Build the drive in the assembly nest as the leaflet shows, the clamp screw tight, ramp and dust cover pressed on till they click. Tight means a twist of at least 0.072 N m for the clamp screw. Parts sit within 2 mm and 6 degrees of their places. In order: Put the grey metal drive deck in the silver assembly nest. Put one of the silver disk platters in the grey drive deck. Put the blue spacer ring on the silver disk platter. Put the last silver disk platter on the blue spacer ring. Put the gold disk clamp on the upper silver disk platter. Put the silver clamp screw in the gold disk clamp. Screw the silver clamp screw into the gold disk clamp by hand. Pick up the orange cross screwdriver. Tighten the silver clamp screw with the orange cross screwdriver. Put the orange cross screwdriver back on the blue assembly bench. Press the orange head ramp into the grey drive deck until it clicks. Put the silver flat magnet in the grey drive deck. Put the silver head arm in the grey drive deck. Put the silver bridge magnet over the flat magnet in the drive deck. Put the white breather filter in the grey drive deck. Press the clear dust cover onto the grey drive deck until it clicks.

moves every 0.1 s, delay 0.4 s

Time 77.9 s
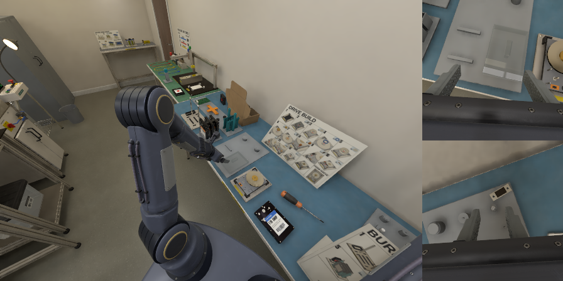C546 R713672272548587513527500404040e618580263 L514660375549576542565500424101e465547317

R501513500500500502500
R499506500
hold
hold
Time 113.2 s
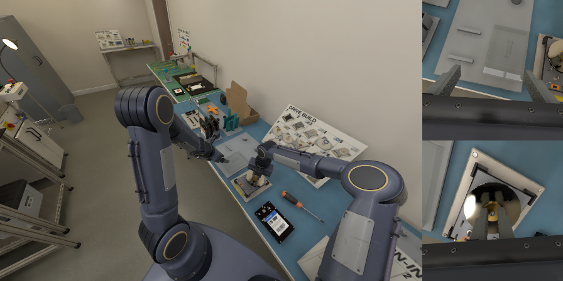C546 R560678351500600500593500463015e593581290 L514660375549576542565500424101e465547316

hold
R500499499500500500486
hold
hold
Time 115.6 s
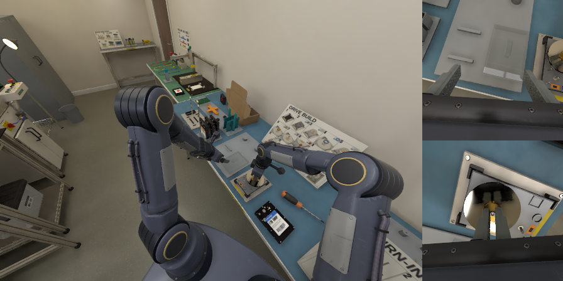C546 R560678350500600500444500417008e580572291 L514659375549576542565500424101e466547316

R501499499500556499500
R501499499500556499500
R501499499500556499500
R501499499501556499500
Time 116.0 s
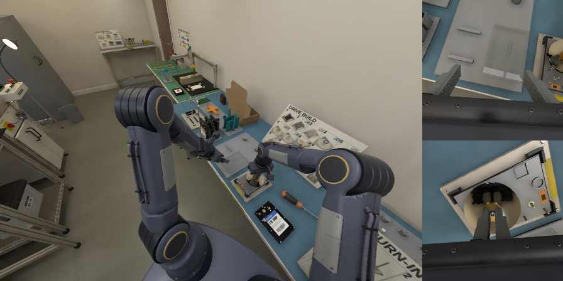C546 R560679350499600500400499492008e573570291 L514659375549576542565500424101e466547316

R501499499501556499500
R501499499500557500500
R501499499500556500500
R501499499500556500500
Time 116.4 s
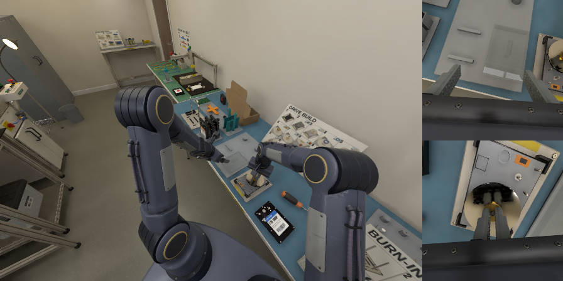C546 R560679350500600499424500565008e564568292 L514659375549576542565500424101e466547316

R501499499500556499500
R501499499500556499500
R501499499500556499500
R501499499500556499500
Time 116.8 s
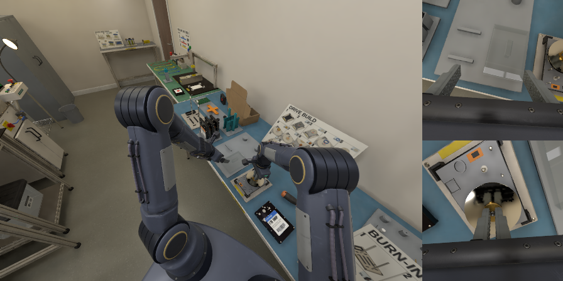C546 R560679350499600500494500600008e556568292 L514659375549576542565500424101e466547316

R501499499500556499500
R501499499501556499500
R501499499501557499500
R501499499500553500500
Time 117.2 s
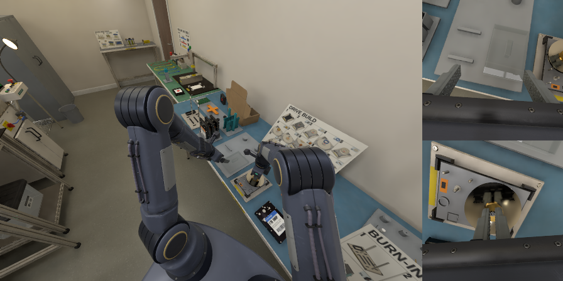C546 R560679350500600500567501575008e547569292 L514659375549576542565500424101e466547316

R501499499500534500500
R501499499500513499500
hold
hold
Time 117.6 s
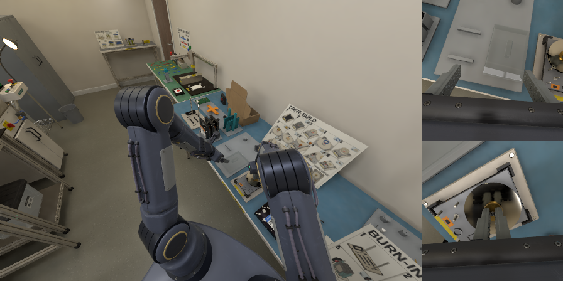C546 R560679351500600500600500504008e538571293 L514659375549576542565500424101e466547316

R501499499501499500514
R501499499501499500507
hold
hold
hold
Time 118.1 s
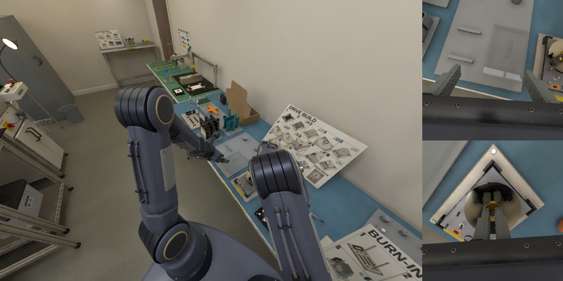C546 R560679351500600500599500483008e534573293 L514659375549576542565500424101e466547316

hold
R500500498500496500500
R500500498500478500500
R500500498500458500500
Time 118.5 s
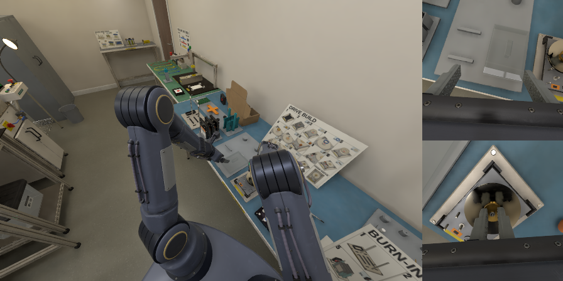C546 R561678351500600500599500484015e535573293 L514659375549576542565500424101e466547316

R500499498500446500500
R500499498500444500500
R500499499500443500500
R500499499500444500500
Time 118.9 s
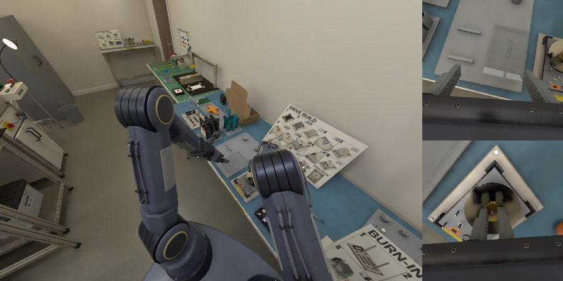C546 R561679351500600500600500495015e536572293 L514660375549576542565500424101e466547316

R500499499500445500500
R501499499500444500500
R501499499500444500500
R500499499500444500500
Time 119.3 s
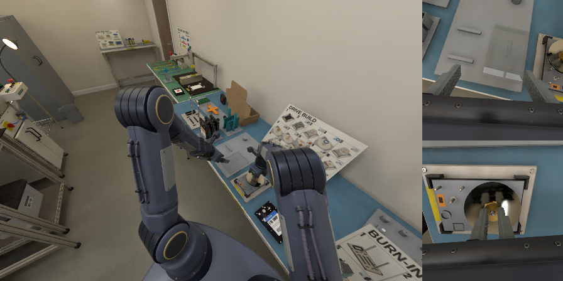C546 R560679350500600500574500567015e544569292 L514659375549576542565500424101e466547316

R500499498500445500500
R500500498500444500500
R500500499500444500500
R500499499500443500500
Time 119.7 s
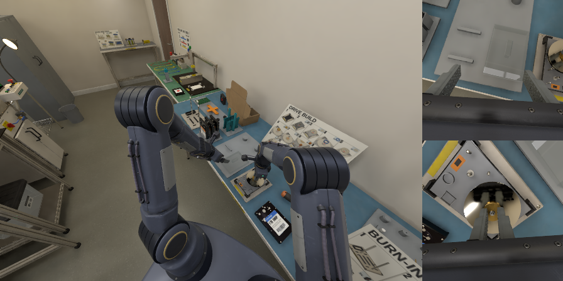C546 R561679351500600500504500600015e553568292 L514659375549576542565500424101e466547316

R500499499500444500500
R500499498500445500500
R501499499500445500500
R501499499500445500500
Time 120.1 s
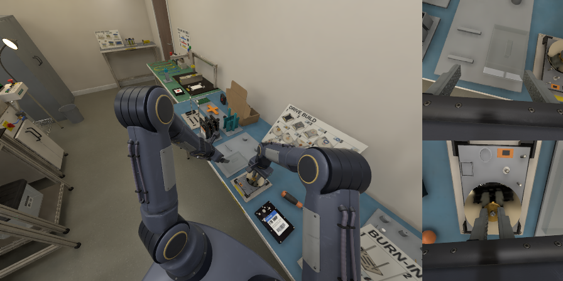C546 R560679350500600500432500573015e562568292 L514659375549576542565500424101e465547316

R500500499500444500500
R500500498500443500500
R500499498500444500500
R500499499500445500500
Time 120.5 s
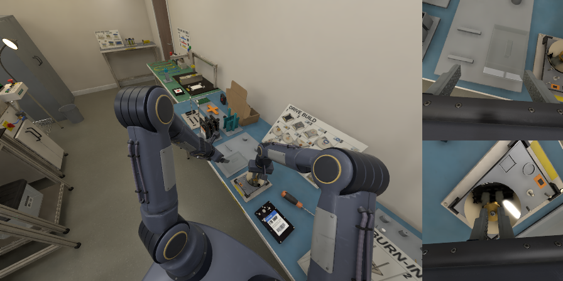C546 R560678350500600500400500503015e570569291 L514659375549576542565500424101e465547316

R500499499500444500500
R500500499500445500500
R500500499500445500500
R500500499500443500500
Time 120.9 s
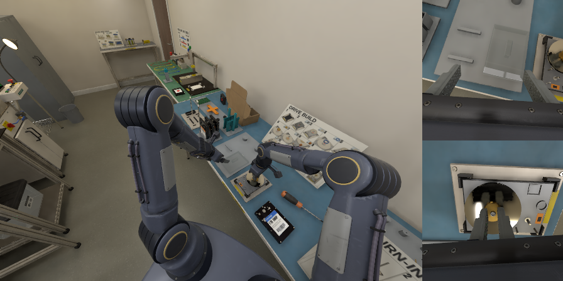C546 R560679350500600500428500431015e578572291 L514659375549576542565500424101e465547316

R500499499500445500500
R500499499501444500500
R500499499501444500500
R500500498500444500500
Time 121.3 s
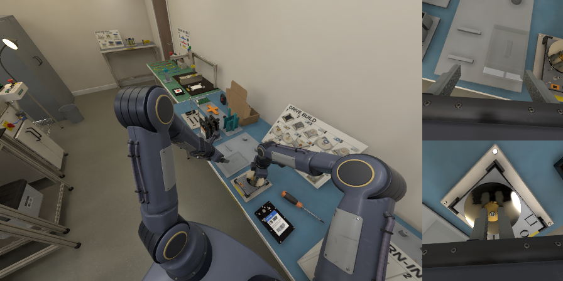C546 R560679350500600500500500400015e585575291 L514659375549576542565500424101e465547316

R500500498500444500500
R500499499500443500500
R500499499500445500500
R500500499500448500500
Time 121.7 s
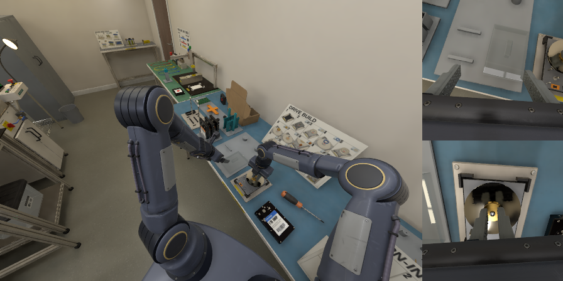C546 R560678350500600500564500423015e590579290 L514659375549576542565500424101e465547316

R500500499500466500500e509511501
R500499499500486500500
R500499499
R500500499500500500485
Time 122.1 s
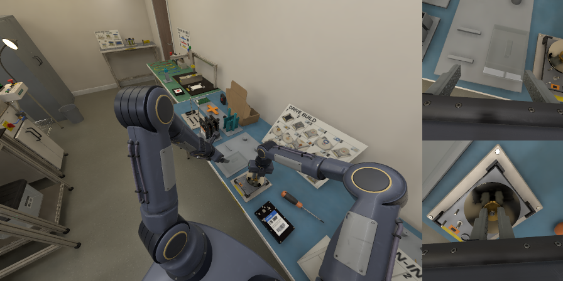C546 R560678350500600500600500501015e595583290 L514659375549576542565500424101e465547316

hold
R500499499
hold
hold
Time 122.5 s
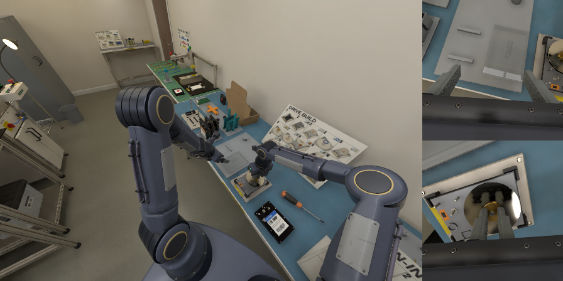C546 R560679350500600500595500531015e597586290 L514660375549576542565500424101e466547316

hold
R501499499500504500500
R501499499500522500500
R501499499500542500500
R501499499500553499500
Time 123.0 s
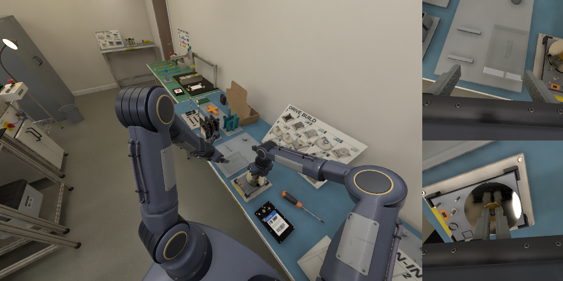C546 R560679350500600500595500531008e597586290 L514660375549576542565500424101e466547316

R501499499500556499500
R501499499500556499500
R501499499501557500500
R500499499501555499500
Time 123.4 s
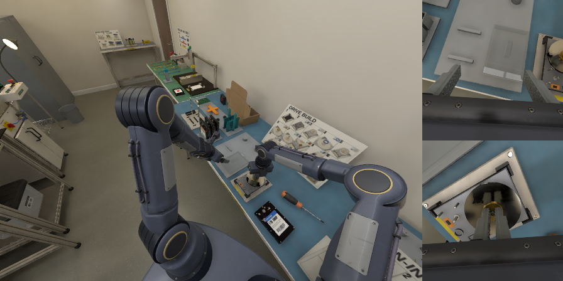C546 R560679350500600500600500503008e596585290 L514660375549576542565500424101e466547316

R500499499500557499500
R500499499500556500500
R500499499500555500500
R500499499500556500500
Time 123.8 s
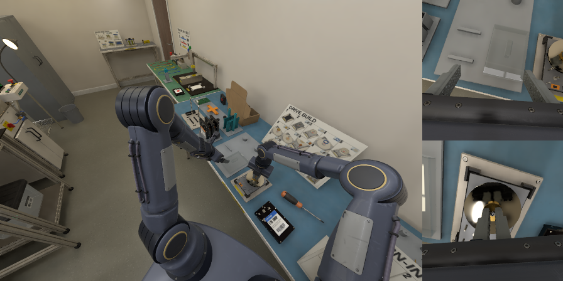C546 R560679350500600500572500431008e591580290 L514660375549576542565500424101e466547316

R500499499500557500500
R500499499500557500500
R500499499500556500500
R501499499500555500500
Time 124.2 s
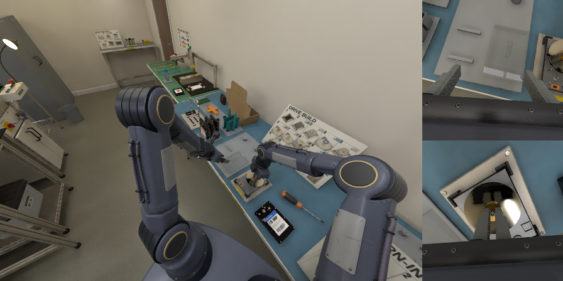C546 R560679350500600500501500400008e585575291 L514660375549576542565500424101e466547316

R501499499500556499500
R501499499500556499500
R501499499500557500500
R501499499500556500500
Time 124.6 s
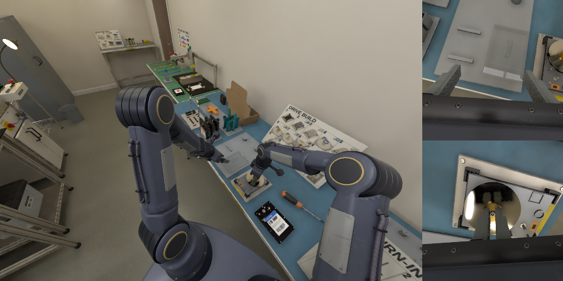C546 R560679350500600500429500430008e578572291 L514660375549576542565500424101e466547316

R501499499500557500500
R501499499500555499500
R501499499500555499500
R501499499500557499500
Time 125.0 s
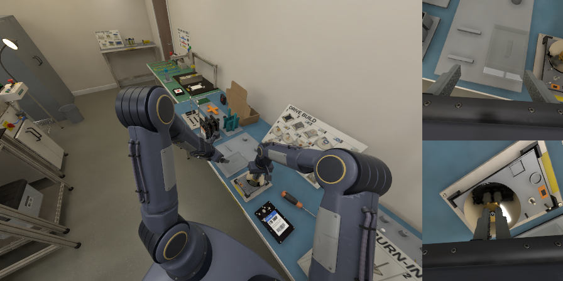C546 R560679350500600500400500501008e571569291 L514660375549576542565500424101e466547316

R501499499500557499500
R501499499500556499500
R501499499501555500500
R500499499501556500500
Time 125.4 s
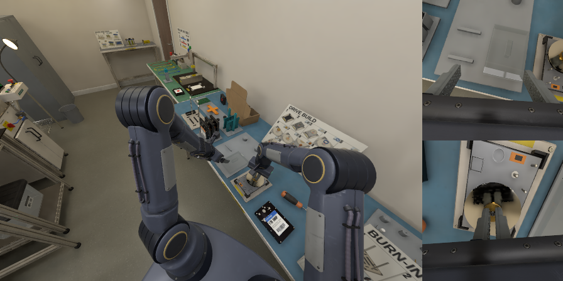C546 R560679350500600500431500572008e562568292 L514660375549576542565500424101e466547316

R500499499500556500500
R500499499500556500500
R500499499500557500500
R500499499501557499500
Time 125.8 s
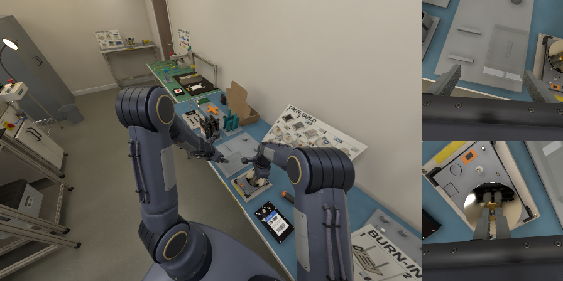C546 R561679350500600500504500600008e553568292 L514660375549576542565500424101e466547316

R500499499500557499500
R501500499500557500500
R501500499500552500500
R501500499500534499500
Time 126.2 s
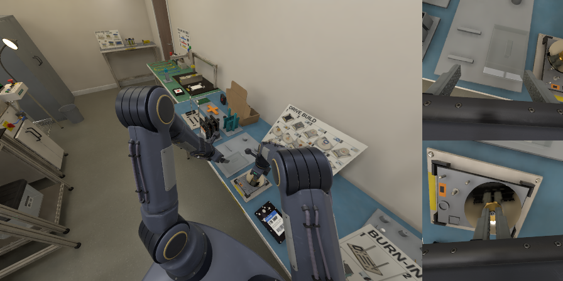C546 R560679350499600500573501568008e545569293 L514660375549576542565500424101e466547316

R501500499500513499500
hold
hold
R501500499501500500515
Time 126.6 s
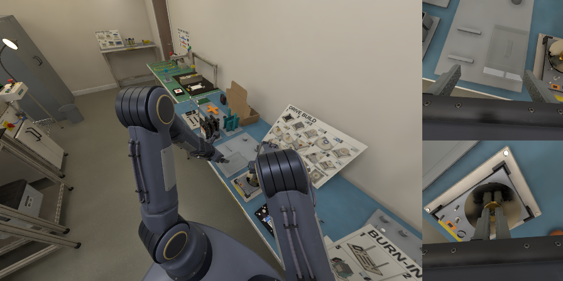C546 R560679350499600500600501496008e536572293 L514660375549576542565500424101e466547316

R501500499501500500507
hold
hold
hold
hold
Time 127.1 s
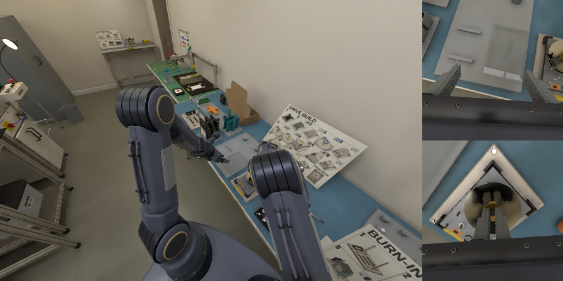C546 R561679351500600500599500484008e535573293 L514660375549576542565500424101e466547317

hold
hold
hold
hold
